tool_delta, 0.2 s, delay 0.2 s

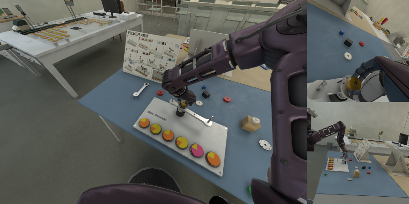R 153 406 321, 0 100 0, 97 0 25, 21, tips 12 22 104, 20 57 105, 4 55 105, -8 36 47, -18 35 43. Base. Camera 512, 0 77 63, 100 0 0

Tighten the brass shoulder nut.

R502500498500499539505t500496500i500503500m500504500r500500500l500499500 B500500500
